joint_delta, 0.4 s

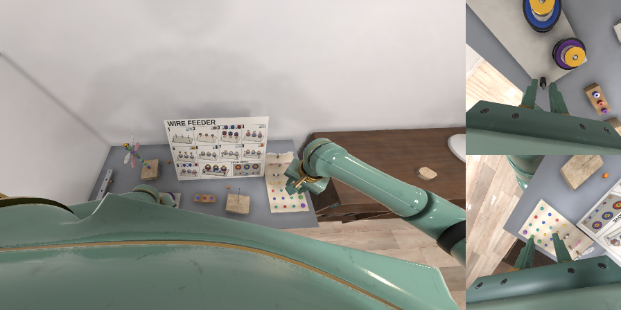R joints 41 41 -68 121 91 -119 136, 318 -161 193, 0 0 -100, 42 91 0, 36. L joints -17 58 -41 121 47 -78 -54, 153 299 52, 0 0 -100, 77 -63 0, 24. Torso joints 499. Base. Head 12 59. Camera 91 14 721, 50 11 -86, 21 -98 0

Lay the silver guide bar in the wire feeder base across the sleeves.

R500500500500500500500499 L467530548570535453666516 B500500500 E500500
